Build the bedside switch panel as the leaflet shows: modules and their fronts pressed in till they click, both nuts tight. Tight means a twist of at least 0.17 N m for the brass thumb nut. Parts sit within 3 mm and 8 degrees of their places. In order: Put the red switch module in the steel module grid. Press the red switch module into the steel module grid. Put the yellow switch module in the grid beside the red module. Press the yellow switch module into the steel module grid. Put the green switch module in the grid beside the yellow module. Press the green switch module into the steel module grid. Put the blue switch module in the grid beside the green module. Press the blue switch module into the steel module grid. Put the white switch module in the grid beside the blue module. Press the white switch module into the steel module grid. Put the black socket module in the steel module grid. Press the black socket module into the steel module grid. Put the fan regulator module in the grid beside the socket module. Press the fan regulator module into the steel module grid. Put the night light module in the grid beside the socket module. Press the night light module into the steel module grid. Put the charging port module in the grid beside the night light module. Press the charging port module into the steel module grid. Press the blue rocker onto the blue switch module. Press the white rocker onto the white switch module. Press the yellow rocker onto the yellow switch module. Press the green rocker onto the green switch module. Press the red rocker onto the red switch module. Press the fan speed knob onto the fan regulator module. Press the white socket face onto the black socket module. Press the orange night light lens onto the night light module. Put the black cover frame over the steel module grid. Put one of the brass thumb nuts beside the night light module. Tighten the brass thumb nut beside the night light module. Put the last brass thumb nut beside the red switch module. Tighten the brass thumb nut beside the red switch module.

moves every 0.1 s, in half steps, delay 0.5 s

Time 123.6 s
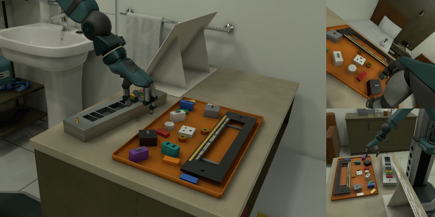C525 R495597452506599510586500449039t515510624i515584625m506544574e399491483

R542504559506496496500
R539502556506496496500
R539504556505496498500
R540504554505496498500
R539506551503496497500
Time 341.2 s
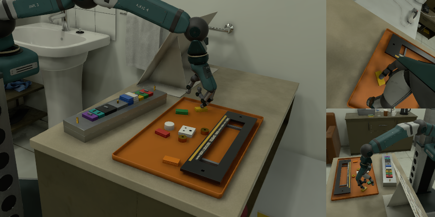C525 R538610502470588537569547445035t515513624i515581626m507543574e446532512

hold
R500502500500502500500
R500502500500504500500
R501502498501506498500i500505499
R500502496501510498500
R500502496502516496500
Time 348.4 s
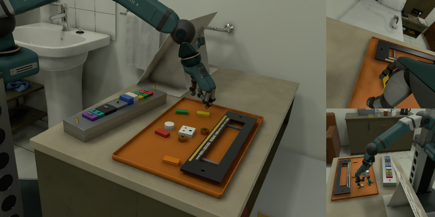C525 R541609498497591541566533432035t515513624i515581626m507543574e440521511

R505500489485476494500
R505500489484474496500
R505498489483474495500
R503498488483476493500
R502500490483476493500
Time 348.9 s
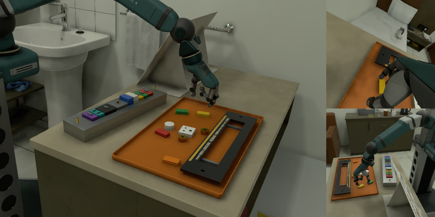C525 R542608495494595531579523443035t515513624i515581626m507543574e440520511

R501500492483478493500
R501500492485480494500
R503500493487482495500
R502500494489484495500
R502500496489486495500
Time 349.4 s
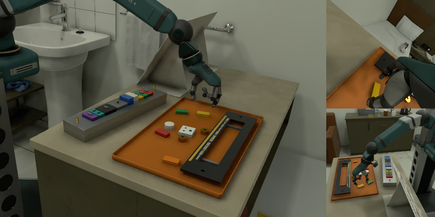C525 R543608492494599515591512461035t515513624i515581626m507543574e439519510

R499498497491490496500
R499500497494494498500
R501500498496496498500
hold
hold
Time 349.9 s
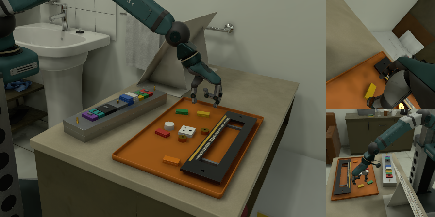C525 R544608489497600501597503476035t515513624i515581626m507543574e438518510

hold
R497504501
R497508501500498500500
R498510499498498499500
R498510499
R498510499499498502500
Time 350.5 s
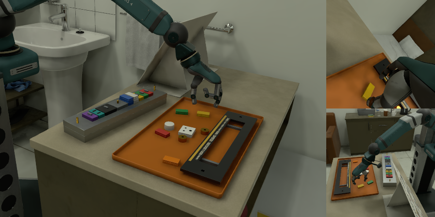C525 R544608489499600497598500481035t515513624i515581626m507543574e438517510

R498512499499498502500
R500512500
R500512500
R500510500
R498510499
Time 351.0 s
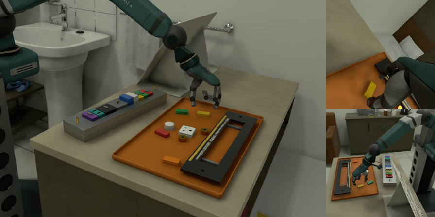C525 R544610489500600496598500482035t515513624i515581626m507543574e438517510

R498510499
R500510500
R502510501
hold
R500504500
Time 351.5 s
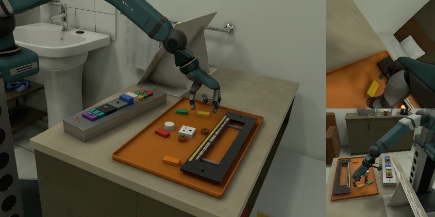C525 R544613489499600496598500482035t515513624i515581626m507543574e439519510

R500504500
R500504500
R500504500
R501504503
hold
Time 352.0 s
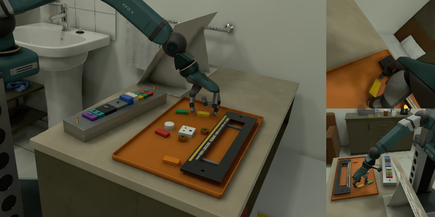C525 R544615489499600496598500482035t515513624i515581626m507543574e440520510

R501502503
R499502502
R499504502
R498506499
R500500500
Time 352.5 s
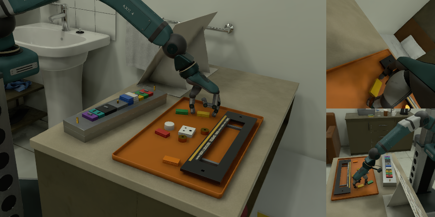C525 R544616489499600496598500482035t515513624i515581626m507543574e440521510

hold
R500500500
hold
hold
hold
Rt500503500i500496500
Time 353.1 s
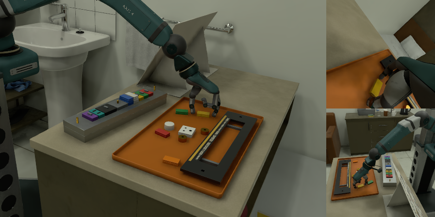C525 R544617489499600496598500482035t515513624i515581626m507543574e440521510

Rt500505500i500495500
R498500499i500495500
Rt500504500i500494500
Rt500504500i500494500
R500500500t500504500i500494500
Rt500504500i500494500
Rt500505499i501493498m500500499
Rt501514497i502485496m500500497
R500500500t501523494i503478493
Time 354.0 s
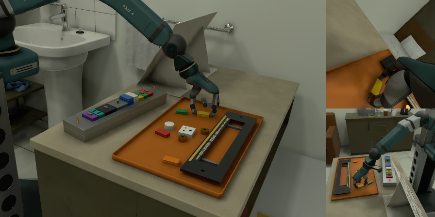C525 R544616489499600496598500482026t515518624i515574626m507543574e440520510

Rt502524494i503478494m500500497
Rt502524494i503477493m500500497
Rm500500497
Rm500500497
Rm500500497
hold
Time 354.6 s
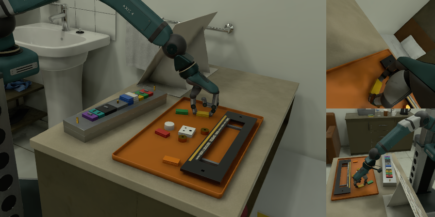C525 R544617489499600496598500482022t516520624i515570625m507543572e440521510

Rm500500497
hold
hold
R500496500m500501498
R500492500
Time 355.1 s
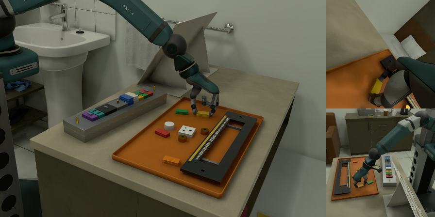C525 R544616489499600496598500482022t515520624i515570625m507543567e440521510

R500484500
R498476499
R497466501
R497458501
R493452495
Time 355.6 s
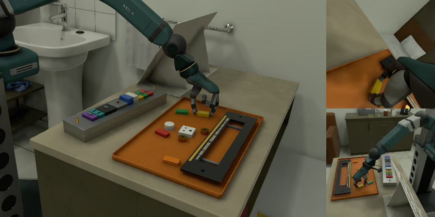C525 R544616489499600496598500482022t515520624i515570625m507544563e440520510

R487452486500502500500
R475462472500504500500
R463474458500508500500
R455484448500510500500
R448490443499510502500
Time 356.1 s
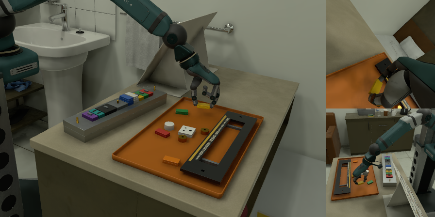C525 R543608489499600496598500482022t515520624i515570625m507544563e438517510

R441490440499510502500
R434490440499512502500
R428490439499514502500
R424492439499514502500
R424494444499514502500
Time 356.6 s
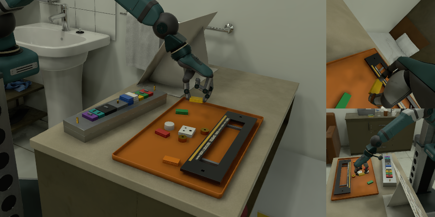C525 R535600479499600496597500476022t515520624i515570625m507544563e431508508

R424494448499512502500
R422496454499512502500
R418498457501514503500
R417500460499514502500
R415500464499512502500
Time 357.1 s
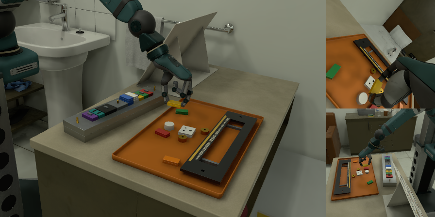C525 R517598464498600496594500465022t515520624i515570625m507544563e421500504

R417498469499512502500
R420496474499512502500
R422496478499512502500
R429498483501510503500
R436502488501510503500
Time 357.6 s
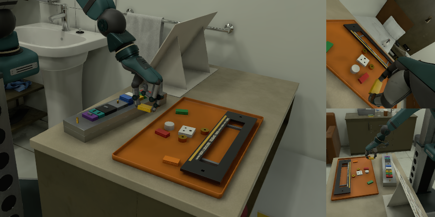C525 R498597454497600496589501455022t515520624i515570625m507544563e410492502

R441502490499508502500
R449502491499508502500
R457502493
R465502496500506500500
R473500497
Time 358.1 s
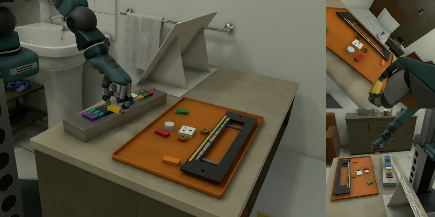C525 R476597448496600496584502445022t515520624i515570625m507544563e400486503

R482498497500502500500
R488498497501502503500
R492500499
hold
hold
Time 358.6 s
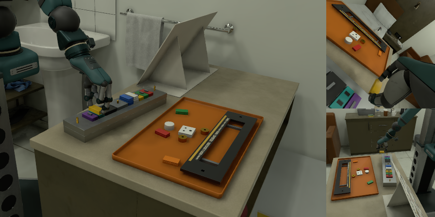C525 R464597446495600496580501440022t515520624i515570625m507544563e394483504

hold
B503500500
B513500500
B527500500
B540500501
B551500501
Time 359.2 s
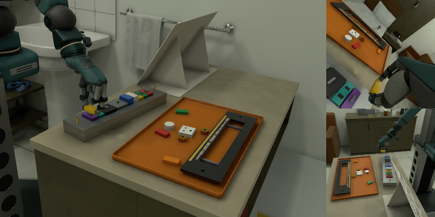C525 R462597446494600497580502439022t515520624i515570625m507544563e392483505

B558500501
B562500500
B562500501
B558500501
B550500501
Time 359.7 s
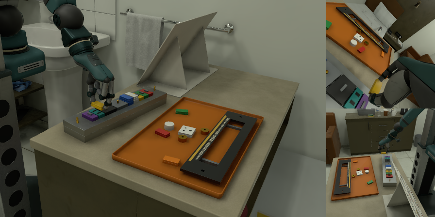C525 R467597455495600497580502439022t515520624i515570625m507544563e397483514

B540500500
B527500500
B513500500
hold
hold
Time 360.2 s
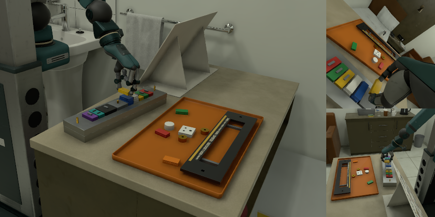C525 R482597483494600496580502440022t515520624i515570625m507544563e412483542

hold
hold
hold
R500506500
R503514503
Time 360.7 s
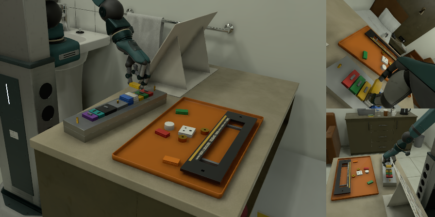C525 R488597494494600497580502440022t515520624i515570625m507544563e417483553

R504522506501500498500
R503524508503502499500
R503522508
R503518508
hold
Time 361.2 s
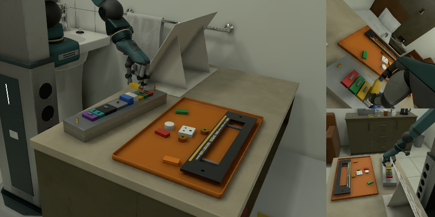C525 R488597494495600497580502440022t515520624i515570625m507544563e418483552

hold
R499500502
Rt501524494m500501500
hold
hold
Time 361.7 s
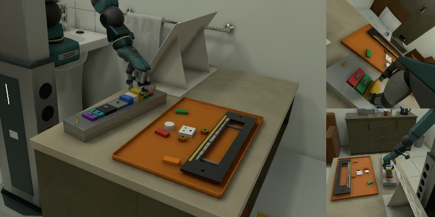C525 R488603496495600498579503439022t515520624i515570625m507544563e421484550

hold
R501500503
R501500503500500500500
hold
hold
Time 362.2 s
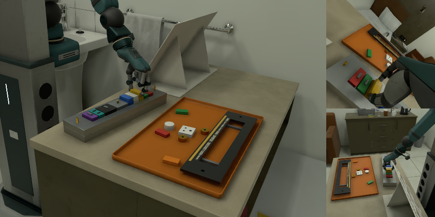C525 R488603496495600498579503439022t515521624i515570625m507545563e421484550

R500502500
R499504502
R499504502
R500504500
R500504500
hold
R499502502
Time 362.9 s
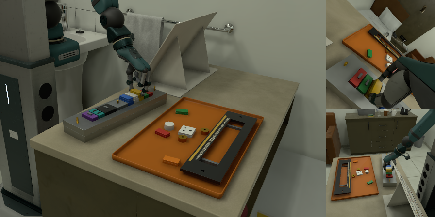C525 R489604496495600498579503439022t515521624i515570625m507545563e421485550

R500502500
hold
R498502499
R498502499
R500502500
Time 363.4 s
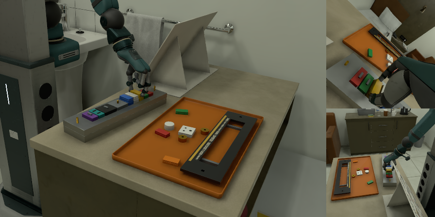C525 R488604496495600498579503439022t515521624i515570625m507545563e421485550

hold
R500504500
R502504501
hold
hold
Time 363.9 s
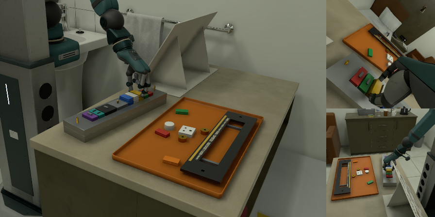C525 R488605496495600498579503439022t515521624i515570625m507545563e422485550

Rt502518496i503483496
R500500500t501506499i501494499
R500488500t500499500i500501500
R500474500t500497500i500503500
R500462500t500495500i500504500
R501464498t500493500i500509500m500499505
R501478498i500507500m500498507
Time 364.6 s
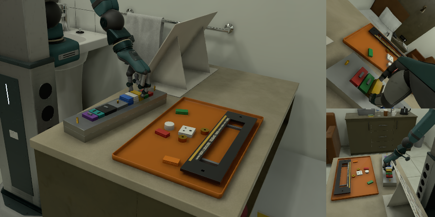C525 R489605496495600498579502439023t515520624i515570625m507545563e422485549

Rm500498507
Rm499500506
hold
Rm500500503
B494500500
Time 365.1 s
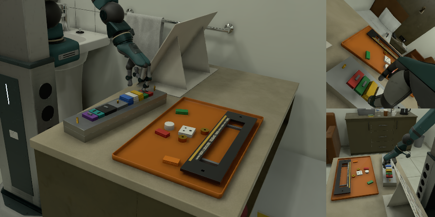C525 R488600496495600498579503439029t515516624i515575625m507545563e418483552

B483500500
B469500500
B458500501
B449500501
B442500501
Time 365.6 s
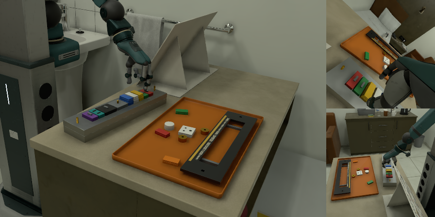C525 R489598496495600498579503439035t515512624i515580625m506544573e418483553

B437500500
B434500501
B434500501
B438500501
B443500500
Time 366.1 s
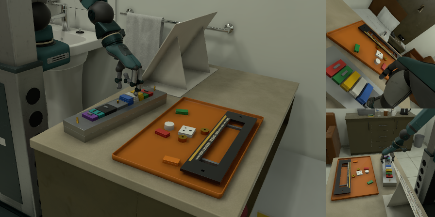C525 R481598481495600498580503439035t515512624i515580625m506543574e410483538

B451500500
B461500500
B473500501
B485500500
hold
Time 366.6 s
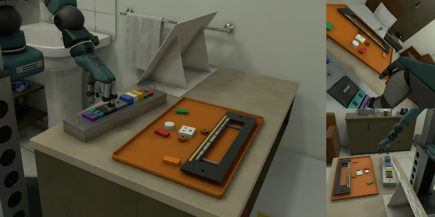C525 R465598451495600498580503440035t515512624i515580625m506543574e394483507

hold
hold
hold
R502500501
R505500504500498500500
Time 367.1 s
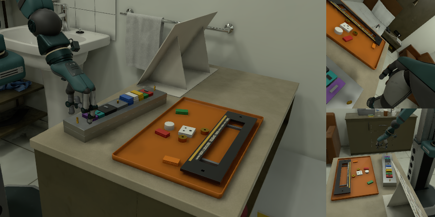C525 R456598435495600498580503440035t515512624i515580625m506543574e385483491

R508500508
R513498510500496500500
R520500515500496500500
R522502520501494498500
R528502525501494498500
